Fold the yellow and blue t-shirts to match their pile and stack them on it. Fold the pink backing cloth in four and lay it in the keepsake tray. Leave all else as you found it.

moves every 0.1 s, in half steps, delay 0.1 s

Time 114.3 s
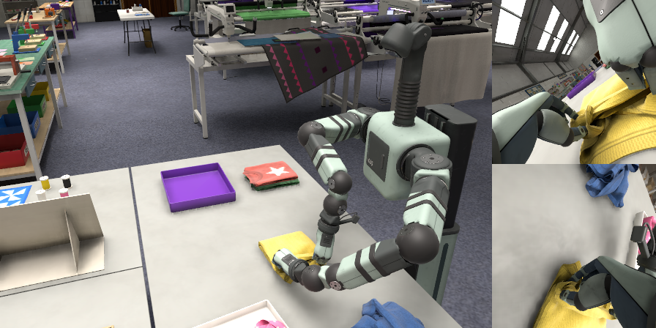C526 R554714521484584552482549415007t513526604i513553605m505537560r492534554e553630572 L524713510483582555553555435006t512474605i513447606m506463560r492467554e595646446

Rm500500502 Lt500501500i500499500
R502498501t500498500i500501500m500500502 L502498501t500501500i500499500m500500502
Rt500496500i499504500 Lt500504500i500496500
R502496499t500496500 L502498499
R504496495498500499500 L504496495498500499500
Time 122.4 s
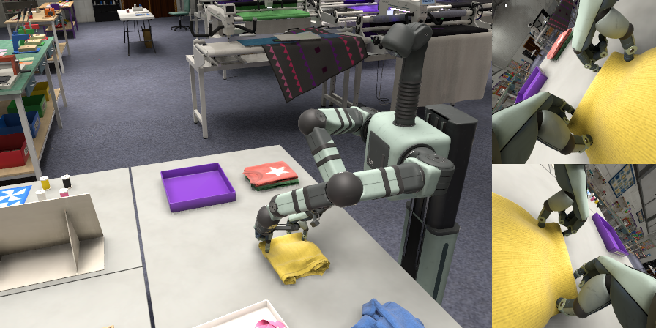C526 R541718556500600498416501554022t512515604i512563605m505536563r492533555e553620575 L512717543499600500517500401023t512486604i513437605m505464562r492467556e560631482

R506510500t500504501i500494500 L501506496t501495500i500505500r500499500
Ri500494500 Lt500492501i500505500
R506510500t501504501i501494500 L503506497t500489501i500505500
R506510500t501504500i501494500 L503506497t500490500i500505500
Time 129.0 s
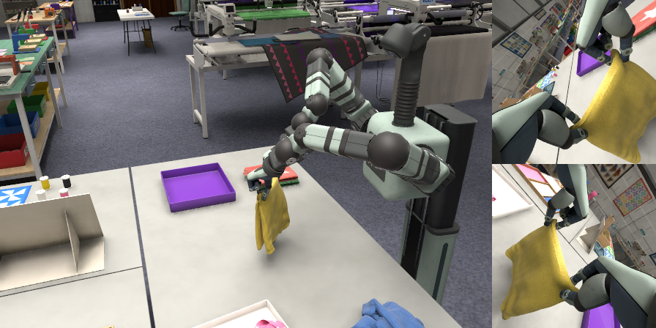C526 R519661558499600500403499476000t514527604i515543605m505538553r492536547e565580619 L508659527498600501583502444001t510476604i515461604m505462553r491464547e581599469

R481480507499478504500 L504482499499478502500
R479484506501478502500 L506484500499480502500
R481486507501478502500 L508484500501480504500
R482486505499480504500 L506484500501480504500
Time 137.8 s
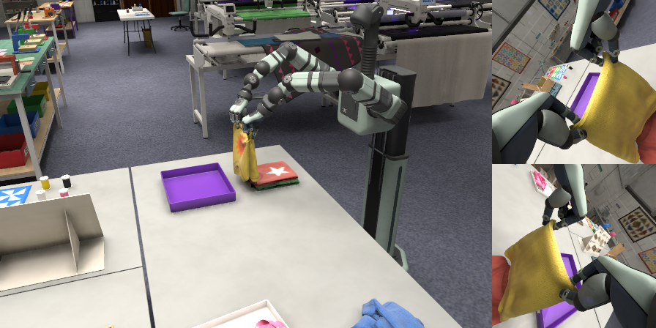C526 R489660675492600497440493420000t514528604i515543605m505538553r492536547e550596751 L501659644492600499600508497001t509475604i515461604m505462553r491464547e593598619

R491526501 L493524496499508502500
R492528500500502500500 L495528494500510500500
R494528500500504500500 L495528494500510500500
R496526501 L495526494500510500500
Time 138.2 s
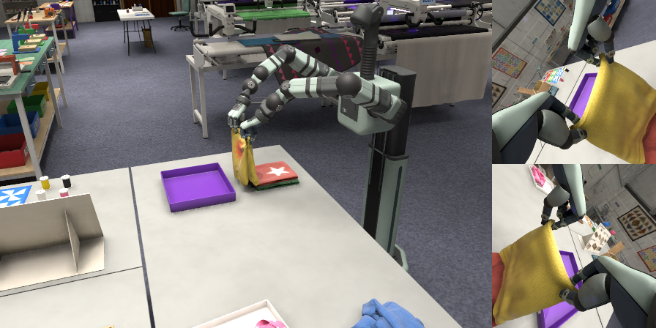C526 R487665674492600497439493421000t514528604i515543605m505538553r492536547e548599749 L499665643491600499599509491001t509475604i515461604m505462553r491464547e591602618

R498520501 L499520498500510500500
R499516502500502500500 L502514501499508502500
R505510504499502502500 L508510500e497516489
R513504506499502504500 L514506502499502504500
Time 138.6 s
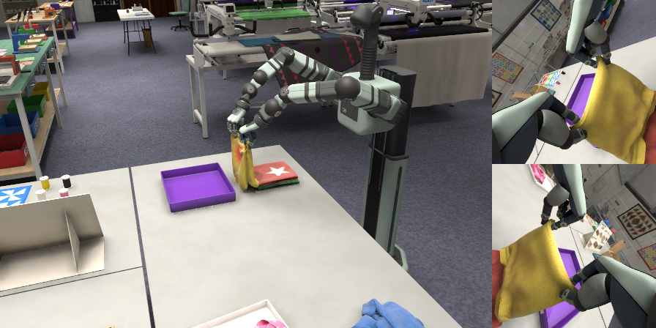C526 R486670674492600497438493422000t514528604i515543605m505538553r492536547e547602748 L498669643491600500599509486001t509475604i515461604m505462553r491464547e590604616

R524500510498502506500e499500518 L524502505498502506500
R532500512 L531502509
R535500515499500504500 L536502511499502504500
R538502514499500504500 L538502512498500506500
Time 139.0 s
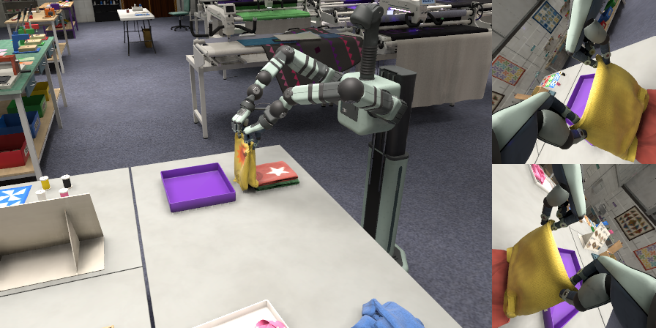C526 R491670675489599497438490422000t514528604i515543605m505538553r492536547e547601752 L503670645488599499598512485001t509475604i515461604m505462553r491464547e593605613

R536504513499500504500 L537502509498500506500
R536504513498500506500 L535502509
R531504514 L533504508499500504500
R529504513499500504500 L531506507498500506500
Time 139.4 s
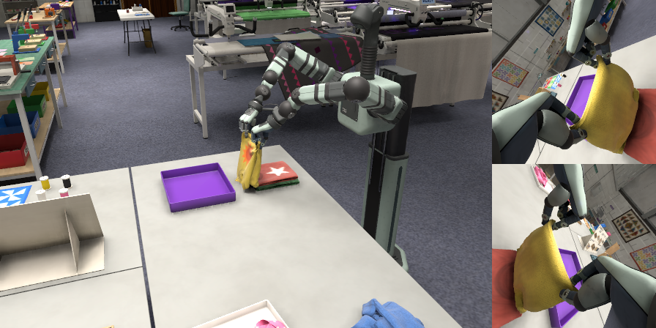C526 R499671678485599495439487422000t514528604i515543605m505538553r492536547e549598757 L510671647485599498598515485001t509475604i515461604m505462553r491464547e597603609

R528506511498502506500 L529506509498500506500
R528506511498502506500 L529506509
R528506511498500506500 L529506507499500504500
R528508511498500506500 L529508507498500506500
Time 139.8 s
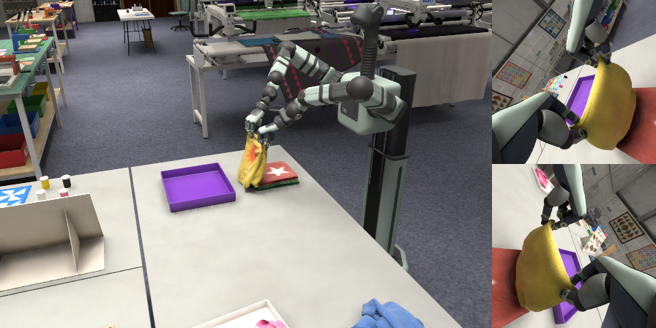C526 R505673680481598494439484423000t514528604i515543605m505538553r492536547e550597761 L516672649481598497597518485001t509475604i515461604m505462553r491464547e599603607

R528508511499500504500 L529508507496502505500
R526508512499500504500 L529508509498502506500
R526508512498500506500 L529508509498500506500
R526508510498500506500 L525508508499500504500
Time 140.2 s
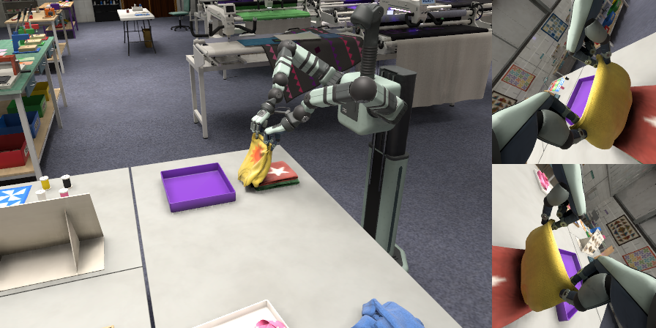C526 R510675682478597493439481423000t514528604i515543605m505538553r492536547e550596763 L522674651477597496596522484001t509475604i515461604m505462553r491464547e602602605

R517504507 L515504505
hold
L502500499
hold
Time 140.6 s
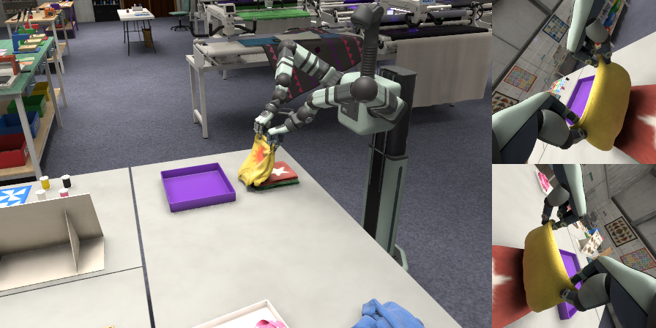C526 R513676683476597492440479423000t514528604i515543605m505538553r492536547e551596764 L524675652475597495596524484001t509475604i515461604m505462553r491464547e602602605

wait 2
L502498501
hold
R504500501 L504500501
R513506504499500502500 L515506505497500503500
R524512510498500506500e494510505 L527510508496500505500e500510494
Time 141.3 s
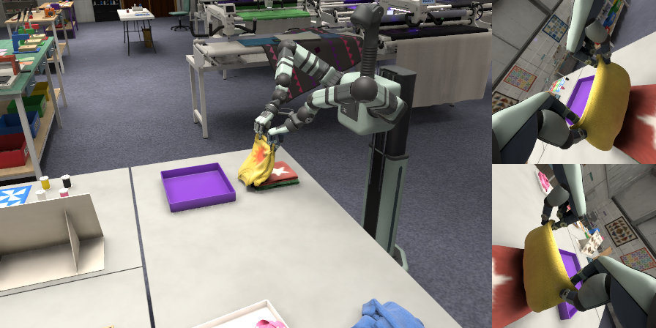C526 R513676683476597492440479423000t514528604i515543605m505538553r492536547e551596764 L525675652475597495596524484001t509475604i515461604m505462553r491464547e602602605

R529514513498500506500e494510506 L533514510498500506500e500512492
R529516513498500506500e495508503 L531516509498500506500
R528516513498500506500e496508499 L529516509498500506500
R528516513498500506500e496508501 L527518508498500506500
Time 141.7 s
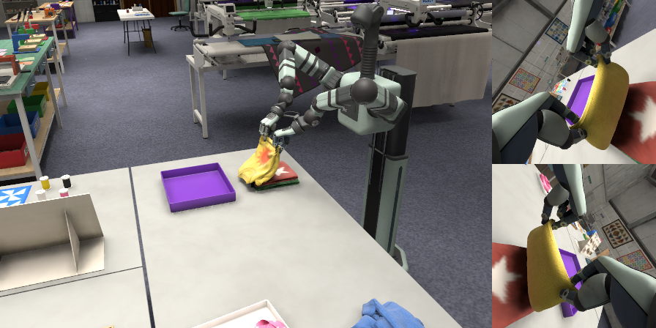C526 R519679685472595491441475423000t514528604i515543605m505538553r492536547e550597765 L531679654471595493595528484001t509475604i515460604m505462553r491464547e602604604

R526518512500500506500e493510496 L524518510498500506500
R524520511500502506500 L524516510498500506500
R524520511498502506500 L522518509498500506500
R522518509498500506500 L523520507498502506500
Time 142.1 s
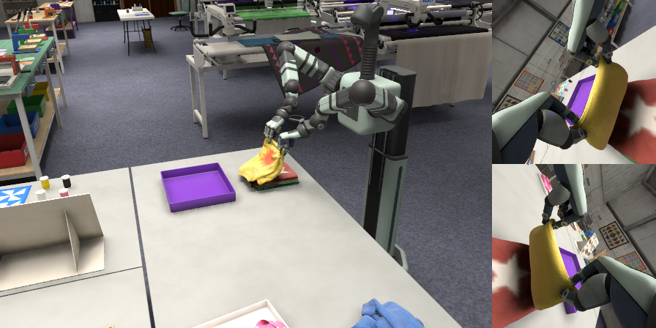C526 R524683687468594490442472424000t514528604i515543605m505538553r492536547e549598764 L536682656467594492593532484001t509475604i515460604m505462553r491464547e601605604

R520520508498500506500 L523520507496502505500
R520520508498500506500 L523518507496500505500
R520520508498500506500 L520520508498500506500
R520522508498500506500 L519520508498500506500
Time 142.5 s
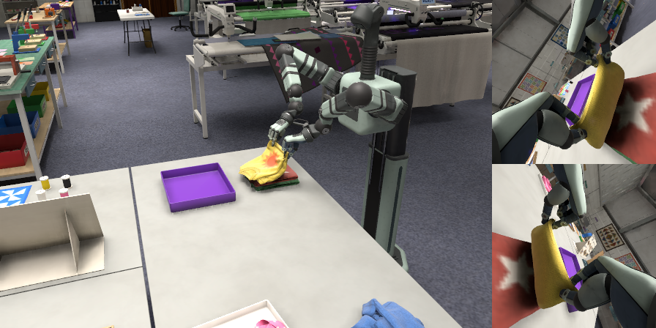C526 R528687688464592488443468424000t514528604i515543605m505538553r492536547e547601762 L540687657463592491592535483001t509475604i515460604m505462553r491464547e598607605

R519522506498500506500 L519522506499500504500
R519522506498500506500 L519522506499500504500
R519522506 L519524506498500506500
R517522507501500504500 L519524508498500506500
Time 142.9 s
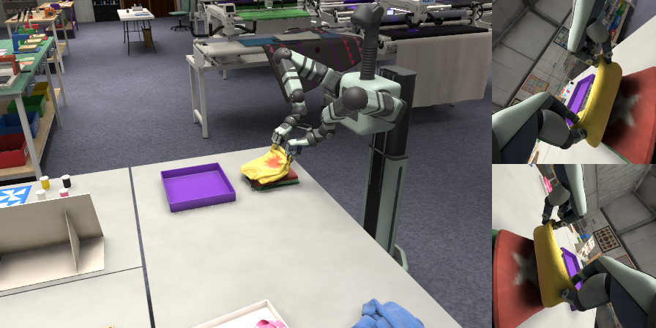C526 R532692690460591487444465425000t514528604i515543605m505538553r492536547e545605759 L543691658459591490591539482001t509475604i515460604m505462553r491464547e595611606

R515522505500500506500 L519524508498502506500e486514504
R515524505498500506500e485530500 L518524510e480490525
R518526503498500506500e488522490 L517524507499500504500e460452578
R517528505498500506500e502488438 L515524507498500506500e444432634
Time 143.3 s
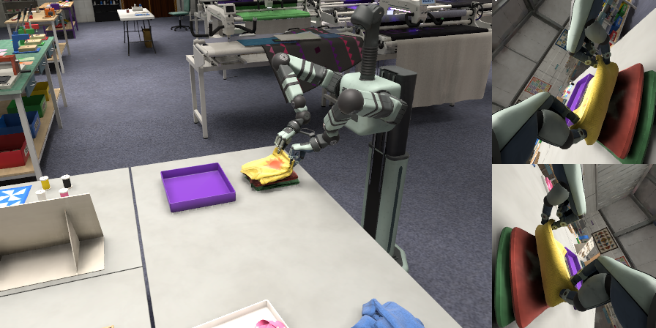C526 R535697690457589487446462425000t514528604i515543605m505538553r492536547e543610757 L547697660456589490589541482001t509475604i515460604m505462553r491464547e592614608

R515528507e530458369 L511522504496500507500e450452637
R511522504498500506500e555456328 L511522499496500505500e465488602
R510520501498500508500e566488332 L513524498498500506500e473512567
R508526500498500506500e552520370 L512528502498500506500e474528551
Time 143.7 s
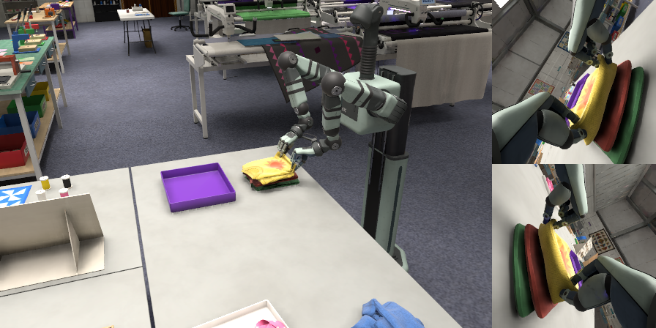C526 R537703692453587485447459425000t514528604i515543605m505538553r492536547e549604734 L549702660452587488587545481001t509475604i515460604m505462553r491464547e582605634

R506522502499502504500e529528427 L507524504499500504500
hold
R495500503
hold
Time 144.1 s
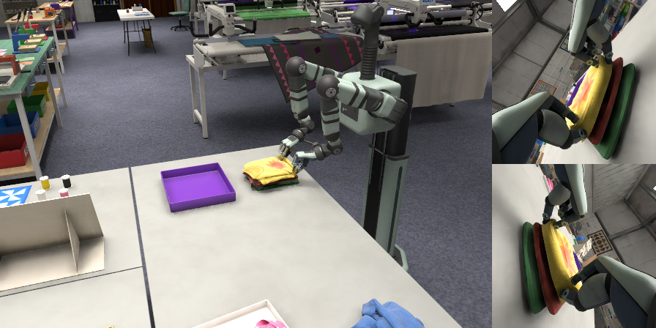C526 R538707692451586485448457426000t514528604i515543605m505538553r492536547e556607717 L550706661450586487586547481001t509475604i515460604m505462553r491464547e578609641

hold
hold
hold
Rt500514495i502483492r500500501 Lt505483495i503516492m500500501r500500501
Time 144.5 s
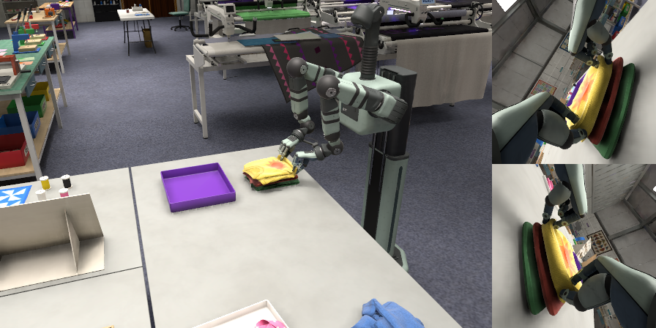C526 R538707692451586485448457426000t514528604i515543605m505538553r492536547e557607715 L550706661450586487586547481001t509475604i515460604m505462553r491464547e578609641

Rt499509498i500492497m500499504r500499504 L500500500t504488497i501506497m500501504r501501504
R500500500t499503500i499503499m500498507r500498507 Lt503494499i499494500m500502507r501502506
Rt499501501i499507500m500500505r500500506 Lt503497501i499491501m500500505r500501505
Rm500500505r500499505 Lt503497500i499491500m500500505r500500505
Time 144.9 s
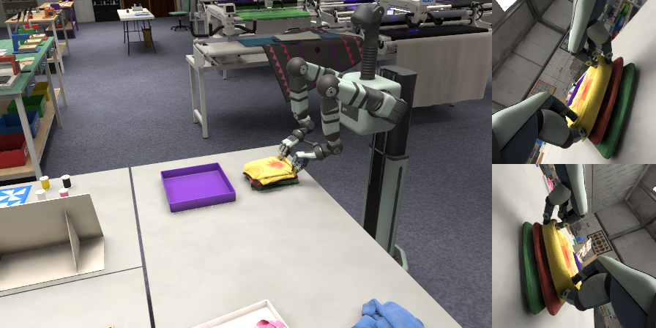C526 R538707691451586485448457426001t514528604i514546606m505536558r492534552e557607715 L550706660450586487586547481001t511473604i514455605m505464558r492466551e578609641

R502500501500500500500t499501500i500504499m500500502 Lt502498500i499494500m500499504r500500504
R502498501t498498500i499505499m500500502 Lt502500500i499494500m500500502
Rt499495500i499507499m500500502 Lt501504500i499493499m500500501
Ri499505500 Lt501505500
